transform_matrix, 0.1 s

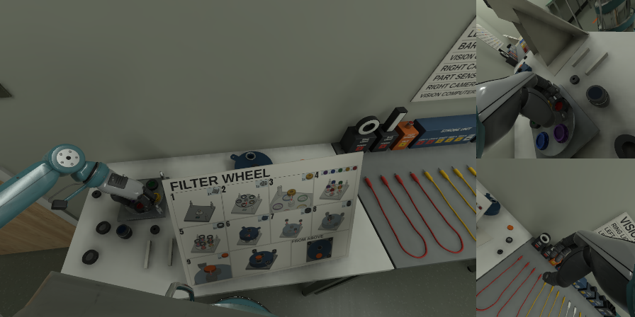R 471 -438 343, 0 0 -100, 92 39 0, 34, tips 15 22 124, 24 71 125, 6 71 125. L 344 346 38, 0 0 -100, -18 98 0, 26, tips 15 -26 124, 24 -68 125, 6 -68 125. Base. Head 10 52. Camera 121 13 619, 60 11 -79, 18 -98 0
right matrix: -0.388 0.922 0.004 0.471 0.922 0.388 0.000 -0.438 -0.001 0.003 -1.000 0.343; gripper: 0.034; thumb: 0.015 0.022 0.124; index: 0.024 0.071 0.125; middle: 0.006 0.071 0.125
left matrix: -0.983 -0.182 -0.001 0.344 -0.182 0.983 0.002 0.346 0.000 0.002 -1.000 0.038; gripper: 0.026; thumb: 0.015 -0.026 0.124; index: 0.024 -0.068 0.125; middle: 0.006 -0.068 0.125
base: 0.000 0.000 0.000
head: 0.181 0.909

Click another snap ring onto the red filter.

right thumb: 0.015 0.022 0.125; index: 0.023 0.071 0.125; middle: 0.006 0.072 0.126
left matrix: -0.983 -0.181 -0.001 0.344 -0.181 0.983 0.002 0.346 0.000 0.002 -1.000 0.036; gripper: 0.012; thumb: 0.018 -0.056 0.113; index: 0.021 -0.053 0.120; middle: 0.006 -0.054 0.119
